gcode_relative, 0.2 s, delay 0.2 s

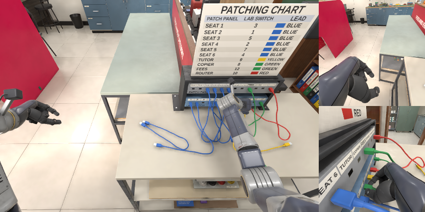R 679 -412 898, 62 -8 -78, -6 -100 6, 1, tips 17 36 124, 16 61 127, 7 45 63, -10 43 56, -22 42 51. L 457 370 1063, 28 -45 -85, -85 -53 0, 15, tips 15 -26 124, 15 -68 126, 6 -43 74, -10 -40 66, -21 -39 60. Base. Head 0 47. Camera 114 0 1493, 68 0 -73, 0 -100 0

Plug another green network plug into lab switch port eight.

T1 G91 G1 X0.0 Y0.0 Z0.0 A0.0 B0.0 C0.0 S11.5
T1 M100 (thumb) -0.5 -7.0 0.7
T1 M100 (index) 0.3 5.3 -0.4
T1 M100 (middle) 0.0 -0.9 5.0
T1 M100 (ring) 0.2 -2.3 4.2
T1 M100 (little) -0.6 -1.2 3.9
T2 G91 G1 X0.0 Y0.0 Z0.0 A0.0 B0.0 C0.0 S15.5
